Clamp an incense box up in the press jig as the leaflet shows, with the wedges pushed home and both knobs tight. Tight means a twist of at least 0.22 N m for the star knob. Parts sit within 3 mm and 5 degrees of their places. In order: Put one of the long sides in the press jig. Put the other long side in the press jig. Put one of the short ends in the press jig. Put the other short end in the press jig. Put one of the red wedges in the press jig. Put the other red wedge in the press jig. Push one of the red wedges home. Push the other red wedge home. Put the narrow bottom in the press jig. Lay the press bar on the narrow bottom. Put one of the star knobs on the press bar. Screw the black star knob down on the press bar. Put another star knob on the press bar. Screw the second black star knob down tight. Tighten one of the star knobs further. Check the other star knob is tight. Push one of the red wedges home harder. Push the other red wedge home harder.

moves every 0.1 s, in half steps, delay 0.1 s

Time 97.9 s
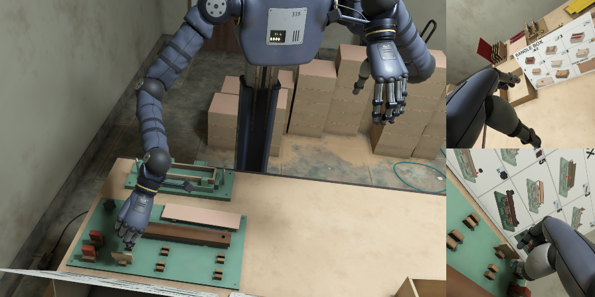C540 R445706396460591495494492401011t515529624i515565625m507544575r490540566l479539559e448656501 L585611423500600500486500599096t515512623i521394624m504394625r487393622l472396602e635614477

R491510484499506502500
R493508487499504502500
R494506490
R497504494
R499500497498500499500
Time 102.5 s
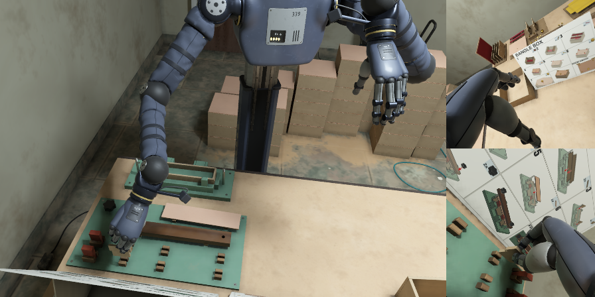C540 R442706392459591496488491401000t515541624i516556625m507545563r490542556l478541551e451656497 L585611423500600500486500599096t515512623i521394624m504394625r487393622l472396602e635614477

R499472513502488501500
R499472522500486500500
R495478534500484500500
R493482542500480500500
R494488547501476498500
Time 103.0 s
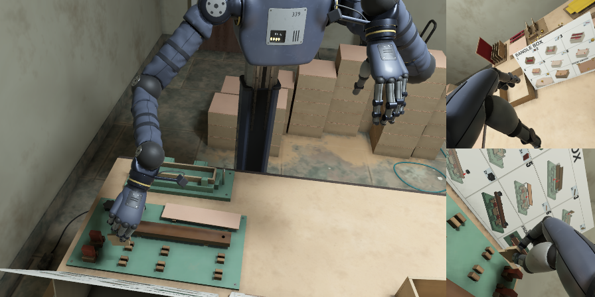C540 R441699396459591492500491400000t515541624i516556625m507545563r490543556l478541551e443653503 L585611423500600500486500599096t515512623i521394624m504394625r487393622l472396602e635614477

R495492550501474498500
R494494552501472498500
R493494553500470500500
R492496555500470500500
R492498555501470498500
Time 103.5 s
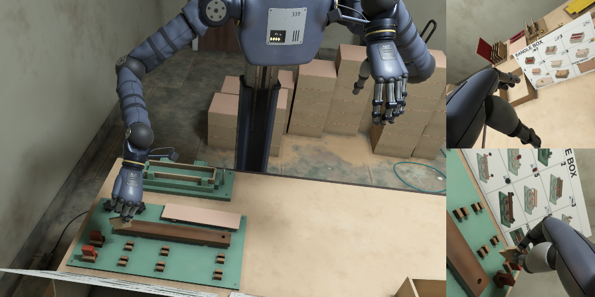C540 R440697410462591482525491404000t515541624i516556625m507545563r490543556l478541551e429643517 L585611423500600500486500599096t515512623i521394624m504394625r487393622l472396602e635614477

R493498553501468498500
R492496552500468500500
R493496553502468501500
R494496552503470499500
R493496542501476498500
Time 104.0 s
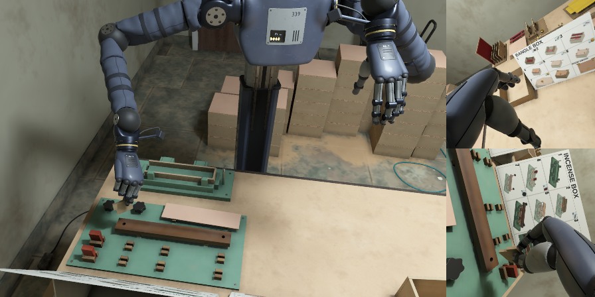C540 R439696424469591472553492415000t515541624i516556625m507545563r490543556l478541551e417620526 L585611423500600500486500599096t515512623i521394624m504394625r487393622l472396602e635614477

R499498531501480498500
R503500524500482500500
R498498529500482500500
R493500542503478499500e501454498 Le498502499
R493500546503476499500
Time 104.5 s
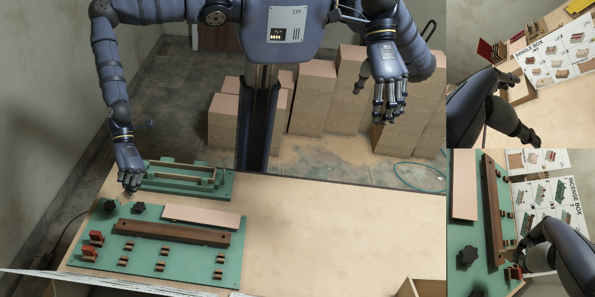C540 R439695433476591466568491428000t515541624i516556625m507545563r490543556l478541551e415601523 L585611422500600500486500599096t515512623i521394624m504394625r487393622l472396602e636613478

R490492556503470499500
R490490568502464501500
R498500565502466501500
R502502558503468499500
R502502554503470499500
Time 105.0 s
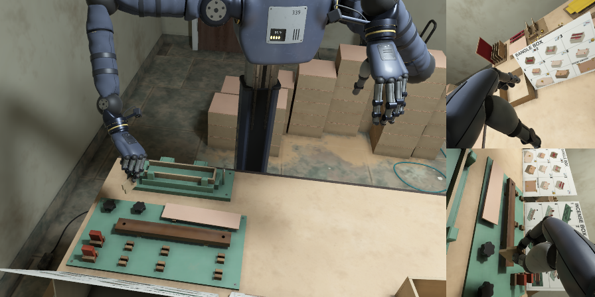C540 R438695446485591462585492448000t515541624i516556625m507545563r490543556l478541551e415591524 L585611423500600500486500599096t515512623i521394624m504394625r487393622l472396602e635614477

R503502552500472500500
R506502551500474500500
R504502550501476498500
R504502550500480500500
R503504548502482501500
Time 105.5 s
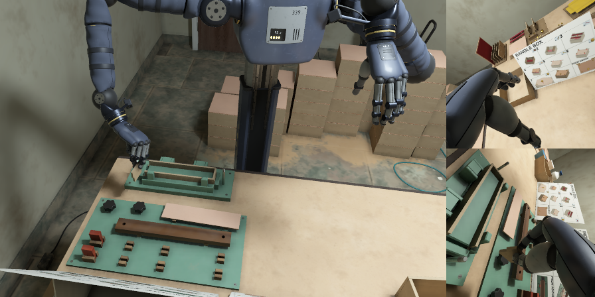C540 R440695460496591460595492472000t515541624i516556625m507545563r490543556l478541551e416586525 L585611423500600500486500599096t515512623i521394624m504394625r487393622l472396602e635614477

R505506541502486501500
R504510539500488500500
R504510534501492498500
R503508531501494498500
R503506527500496500500
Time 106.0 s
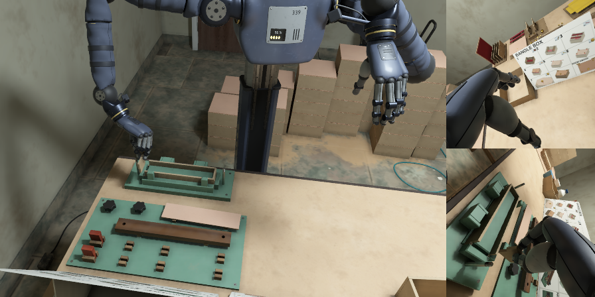C540 R441697471501591460598492484000t515541624i516556625m507545563r490543556l478541551e416584526 L585611423500600500486500599096t515512623i521394624m504394625r487393622l472396602e635614477

R503506524
R502506522
R504506518
R503506515
R502504513
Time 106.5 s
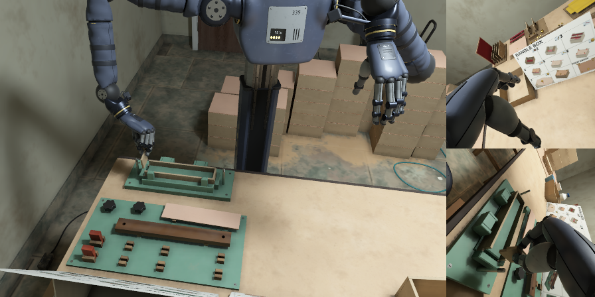C540 R442699477502591460599492485000t515541624i516556625m507545563r490543556l478541551e416583527 L585611423500600500486500599096t515512623i521394624m504394625r487393622l472396602e635614477

R502502508
R500502504
hold
hold
R502500501
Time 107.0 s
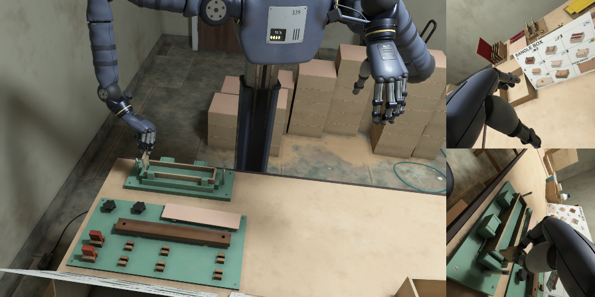C540 R442700479502591460599492485000t515541624i516556625m507545563r490543556l478541551e416583527 L585611423500600500486500599096t515512623i521394624m504394625r487393622l472396602e635614477

R502502501
R500504500497500501500
R498508499t502508497
R498510499497502501500
R498510499
R500510500
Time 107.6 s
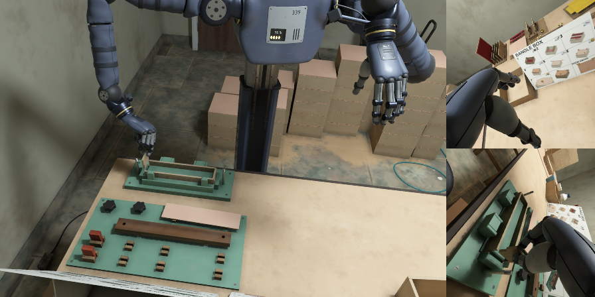C540 R442701479501591458599492485000t515540624i516556625m507545563r490543556l478541551e415585527 L585611423500600500486500599096t515512623i521394624m504394625r487393622l472396602e635614477

R502510501
R502512501
R502512501
R500510500
R500508500
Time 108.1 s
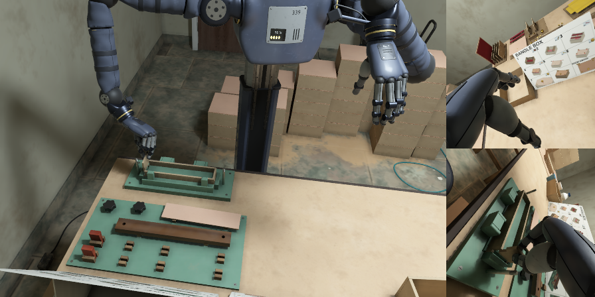C540 R442704479501591458599492485000t515540624i516556625m507545563r490543556l478541551e415588527 L585611423500600500486500599096t515512623i521394624m504394625r487393622l472396602e635614477

R500506500
hold
hold
R502500501
hold
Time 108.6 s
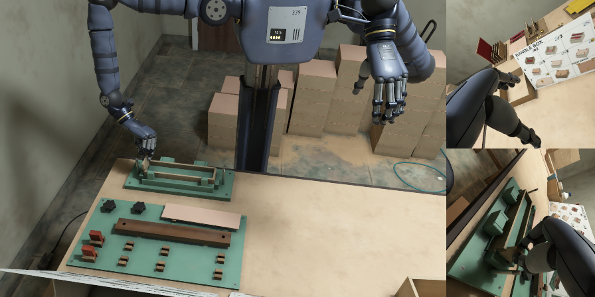C540 R442706479501591458599492485000t515540624i516556625m507545563r490543556l478541551e415589527 L585611423500600500486500599096t515512623i521394624m504394625r487393622l472396602e635614477

R500502500
hold
R500502500
R500504500
R500504500
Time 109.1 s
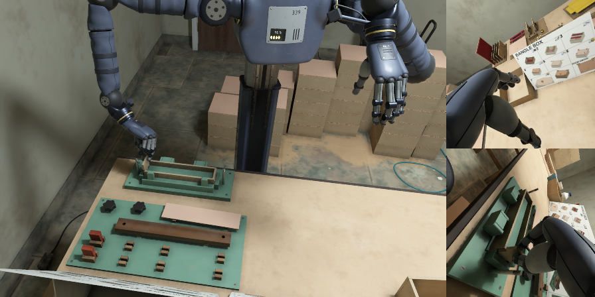C540 R442706479501591458599492485000t515540624i516556625m507545563r490543556l478541551e415590527 L585611423500600500486500599096t515512623i521394624m504394625r487393622l472396602e635614477

R500504500
R498502499
R498502499
R500502500
R500504500
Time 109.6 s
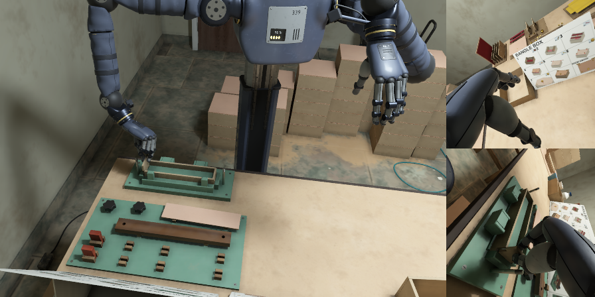C540 R442707479501591458599492485000t515540624i516556625m507545563r490543556l478541551e415591527 L585611423500600500486500599096t515512623i521394624m504394625r487393622l472396602e635614477

R500504500
R500504500
R500504500
R502504501
R502506501
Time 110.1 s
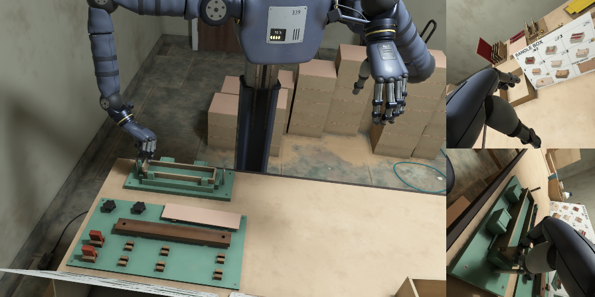C540 R442708479501591458599492485000t515540624i516556625m507545563r490543556l478541551e415592526 L585611423500600500486500599096t515512623i521394624m504394625r487393622l472396602e635614477

R500508500
R500508500
R502508501
R502508501
R500508500
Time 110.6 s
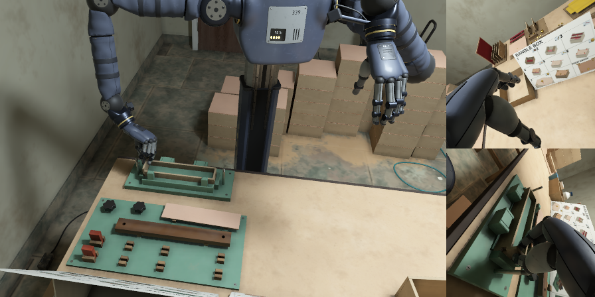C540 R442711479501591458599492485000t515540624i516556625m507545563r490543556l478541551e415594526 L585611423500600500486500599096t515512623i521394624m504394625r487393622l472396602e635614477

R500508500
R500506500
R500506500
R500506500
R500504500
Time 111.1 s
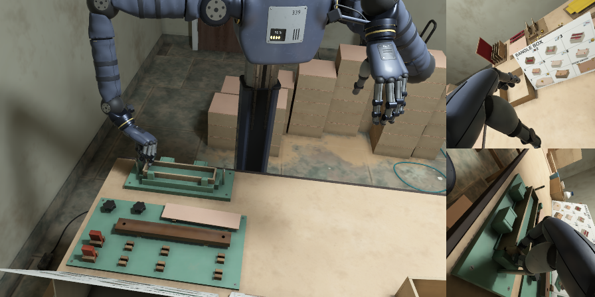C540 R442713479501591458599492485000t515540624i516556625m507545563r490543556l478541551e415596526 L585611423500600500486500599096t515512623i521394624m504394625r487393622l472396602e635614477

R500504500
hold
R499502502
R499502502
hold
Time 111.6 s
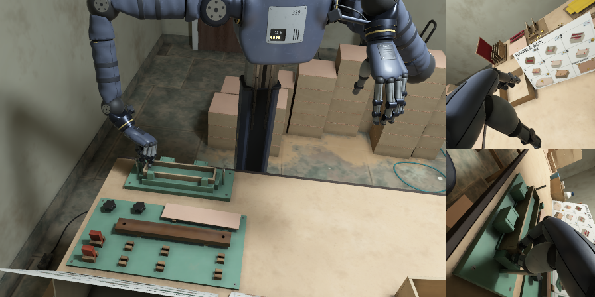C540 R442714479501591458599492485000t515540624i516556625m507545563r490543556l478541551e415597526 L585611423500600500486500599096t515512623i521394624m504394625r487393622l472396602e635614477

R500500500
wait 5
Rt501507498i501492498
Rt500502499i500497499
Rt500499500i500501500
Rt500498500i500502500
Rt500497500i499504500
Rt500496500i499505500
